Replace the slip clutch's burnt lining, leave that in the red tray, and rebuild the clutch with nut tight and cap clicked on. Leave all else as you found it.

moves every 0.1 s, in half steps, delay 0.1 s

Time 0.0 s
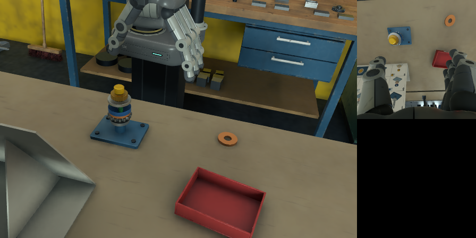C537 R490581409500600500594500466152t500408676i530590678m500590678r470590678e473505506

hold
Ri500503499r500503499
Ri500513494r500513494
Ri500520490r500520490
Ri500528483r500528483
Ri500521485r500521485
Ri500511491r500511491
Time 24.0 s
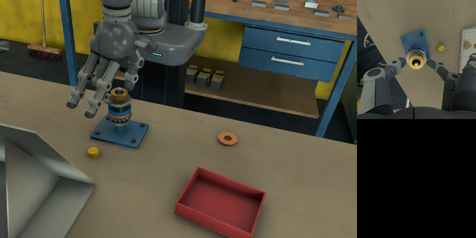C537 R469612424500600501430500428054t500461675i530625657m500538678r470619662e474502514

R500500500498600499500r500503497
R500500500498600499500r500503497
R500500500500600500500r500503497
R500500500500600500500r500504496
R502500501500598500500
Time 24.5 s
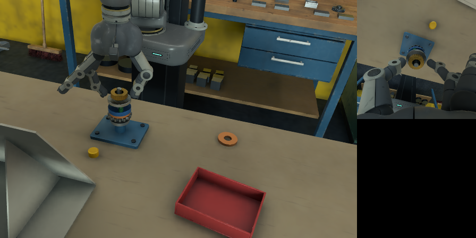C537 R469612424500600500401500517054t500461675i530625657m500538678r470615665e476502514

R502500501500598500500r500506495
R501502498500600500500
R498502499500600500500
R497500501500600500500r500505496
R497500501500590500500r500505496
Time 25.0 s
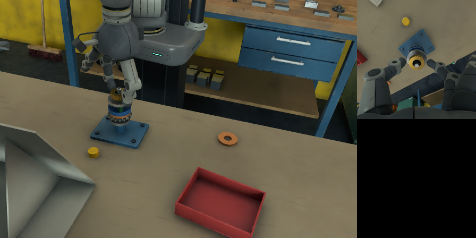C537 R468613424501600500457500590054t500461675i530625657m500538678r470618663e479502514

R500500500500578500500r500505496
R500500500500550500500r500504496
Rr500503497
hold
hold
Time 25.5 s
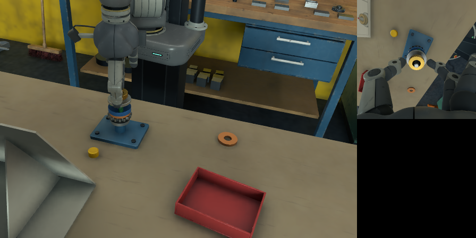C537 R468613424501600500494500600054t500461675i530625657m500538678r470624657e480502513

Rt500506500m500494500
Rt500500501m500499500
Rt500507499i500498502m500488498r500497503
R498498499t500502500i500499500m500497500r500501500
Rt500505500m500496500
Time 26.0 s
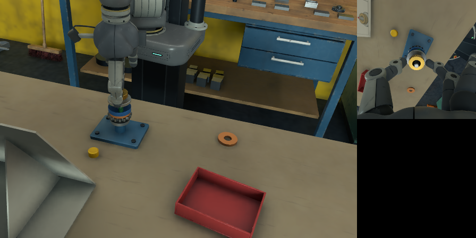C537 R468612424501600500494500600042t500465675i530624658m500531677r470624658e480502513

Rt500504501i500501499m500502501r500501499
hold
R500500500500496500500t500504500
R502502501500476500500t500511497i500501499m500482495r500499501
R502502501500452500500t500521492i500497503m500466487r500496504
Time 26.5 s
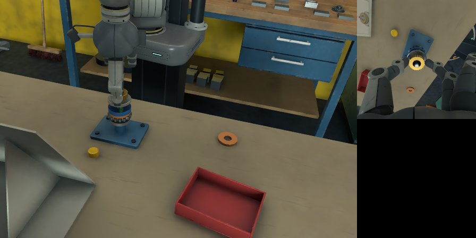C537 R468612424501600500486500599038t500469676i530622659m500530678r470623659e479502513

R501500503500426500500t500526490i500493506m500459482r500492507
R501500503500408500500t500523491i500491507m500465485r500491507
R501500503500402500500t500522492i500491506m500466487r500492506
R501500503500400500500t500520493i500493505m500470489r500492506
R500500504500402500500i500494504m500471489r500492505
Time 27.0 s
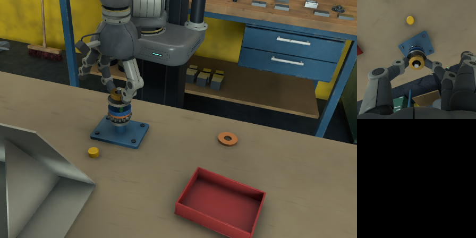C537 R468613424500600500417500555035t500470675i530610668m500528677r470612667e477502514

R498500504500402500500t500518494i500492505m500472490
R498500504500400500500i500495503r500497502
R498500504500400500500i500496502m500473490r500495503
R498500504500400500500i500497501
R496500503502402501500i500497502r500498501
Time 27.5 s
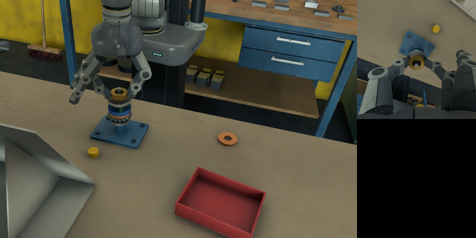C537 R469613424500600500407500464035t500470675i530602673m500529677r470603673e475502514

R496500503502402501500i500496502r500499500
R496500503500400500500i500496502r500499500
R495500504500400500500i500498500r500497501
R495500502500402500500i500498500r500496502
R495502502500402500500i500497501r500495502
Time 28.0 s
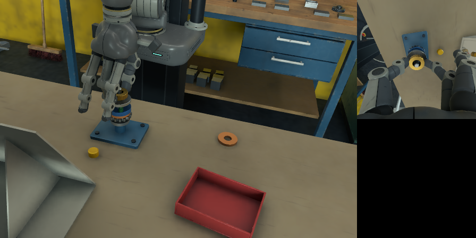C537 R469612424500600500475500403035t500470675i530598675m500529677r470600674e473502514

R495502502500400500500
R496502500500400500500
R496502500500400500500r500498501
R496502500500400500500
R496502498500402500500
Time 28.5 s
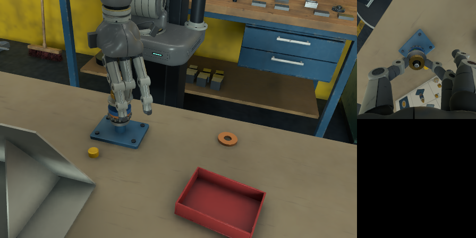C537 R469612425500600500565500424035t500470675i530595676m500529677r470595676e470502514

R496502498499402502500
R496502498499400502500
R497502496500400500500
R497502496500402500500e497502496
R499502497500402500500
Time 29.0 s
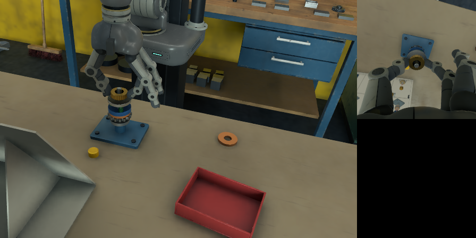C537 R468612425500600500600500509035t500470675i530595676m500529677r470595676e468502514

R499502497500416500500
R499502497500434500500
R501502498499460502500t500519494i500499500m500471490
hold
R501502498500498500500
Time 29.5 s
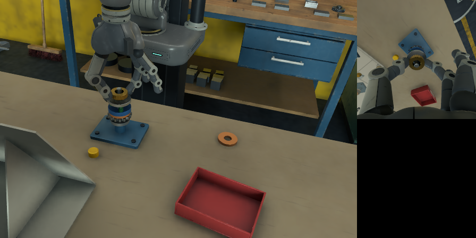C537 R468612425500600500582500557035t500470675i530594676m500529677r470595676e467502514

hold
hold
R501502498500502500500t500515495m500476492
R501502498500504500500t500507498m500490497
R501502498500506500500t500499500m500501500
R501502498500508500500t500498500m500502500
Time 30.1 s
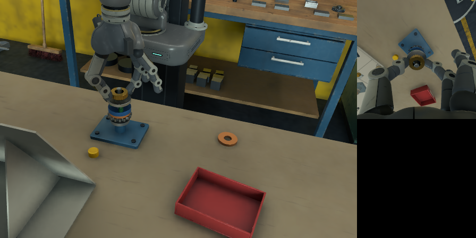C537 R468612425500600500583500556036t500470675i530594676m500530678r470595676e467502514

R501500498500514500500t500497500m500502500
R503496499500526500500t500496500m500503500
R502496501500556500500t500492500i500513494m500506500r500512494
R499498502500586500500t500494500i500520489r500519489
R497500501500598500500r500523486
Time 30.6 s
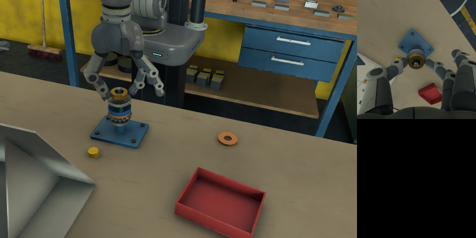C537 R469612425500600500597500525049t500463675i530601673m500535678r470601674e469502514

R500500500500600500500i500516489r500516489
R502500501500600500500i500512491r500511491
R500500500500600500500i500509493r500505495
R498500499500600500500i500505496r500505496
R500500500500600500500
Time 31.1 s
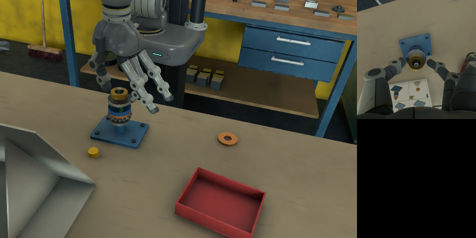C537 R469612425500600500576500435053t500461675i530622659m500538678r470618662e471502514

R502500501500598500500i500501499
R499500502500600500500r500504496
R497500501500600500500
R498500499500600500500r500503497
R501500498500600500500r500505496
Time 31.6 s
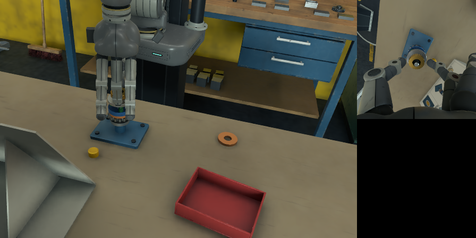C537 R469612424500600500490500401053t500461675i530624657m500538678r470621660e473502514

R500500500500598500500
R500500500500598500500r500503497
R500500500500600500500
R499500502500600500500
R499500502500600500500
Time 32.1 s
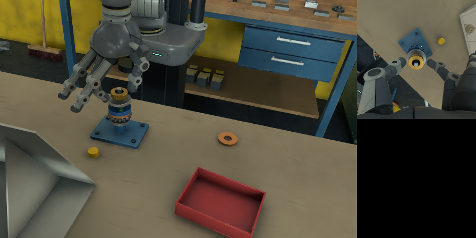C537 R469612424500600501413500451053t500461675i530624657m500538678r470625657e475502514

R500500500498600499500
R501500498500598500500
R500500500500598500500
R502500501499600502500
R502500501499600502500
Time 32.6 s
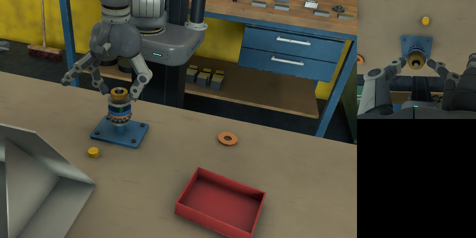C537 R468612424500600500410500544053t500461675i530624657m500538678r470625657e478502514

R501500498500600500500
R501500498500600500500
R500500500500590500500
R499498502500576500500
R499500502500548500500
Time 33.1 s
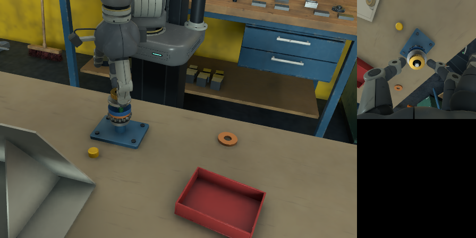C537 R468612424500600500480500598053t500461675i530624657m500538678r470625657e480502513

R500500500500518500500
hold
hold
Rt500502500m500498500
R501500503t500510500m500490500
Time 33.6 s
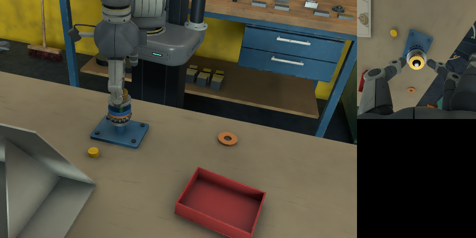C537 R468612424500600500495500600053t500461675i530624657m500537678r470625657e480502513

Rt500503500i500499501m500495499r500499501
Rt500513497i500495504m500481495r500494505
Rt500499500i500501500m500496500r500500501
Rt500501500m500500501
Rt500512497i500499501m500483495r500499501
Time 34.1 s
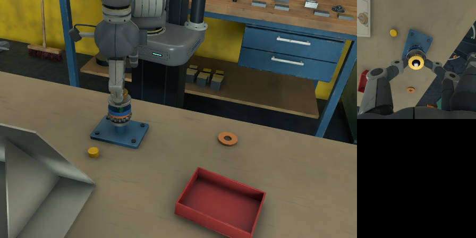C537 R468612425500600500494500600040t500466675i530623658m500529677r470623658e480502514

R500500500500496500500t500524492i500493506m500466486r500493506
R501500498500476500500t500529489m500459480
R501498498500450500500t500527490i500492506m500460482r500492506
R501498498500426500500t500527490i500492506r500492506
R500500500500408500500t500525491i500492505m500462483r500492505
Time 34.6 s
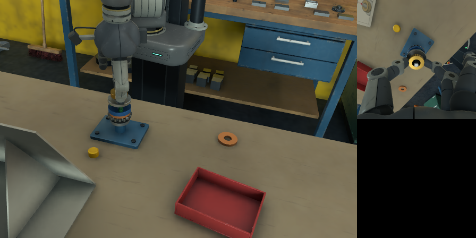C537 R468612424500600500460500592035t500470675i530614666m500528677r470613666e479502513

R500500500500402500500i500492505m500463484r500492505
R498500499500400500500t500523492i500492505m500464485r500492505
R498500499498400499500i500492505m500465485r500492505
R498498499498400499500i500492505r500492504
R498500499500402500500i500493503
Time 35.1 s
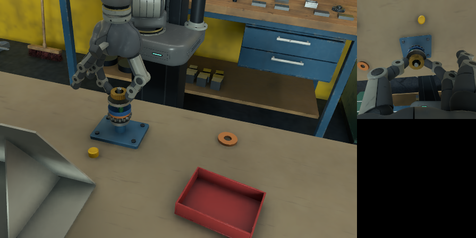C537 R469612424500600500402500520035t500469675i530602673m500528677r470601674e477502514

R500500500500402500500m500465486r500496502
R500500500500400500500i500497501r500496502
R500500500500400500500i500497501
R500500500500400500500t500522493m500466486
R499500502502400501500
